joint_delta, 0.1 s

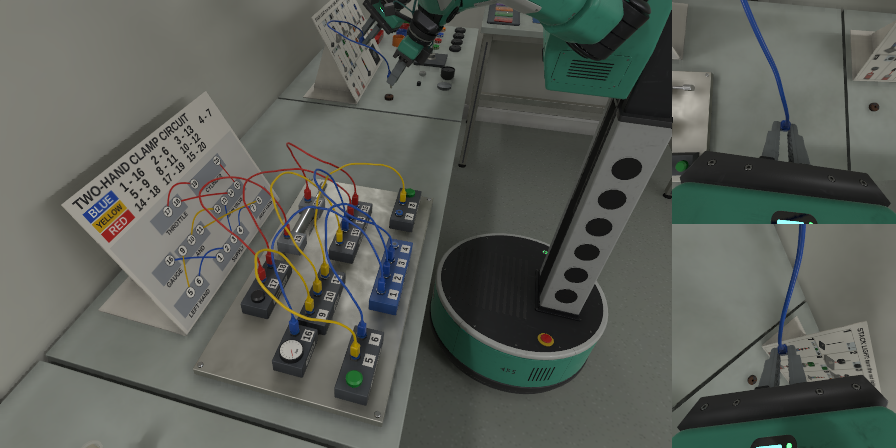R joints 67 23 -67 112 37 -106 -3, 615 -66 241, 58 -8 -81, 76 -28 58, 12. L joints 120 33 -127 134 65 -61 100, 481 124 213, 44 -6 -90, -12 -99 0, 12. Torso joints 667. Base. Camera 251 1239 684, 25 -72 -65, -95 -32 -1

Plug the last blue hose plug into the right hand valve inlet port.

R481501529521505486584488 L513528499499480498481488 T499 B500500500
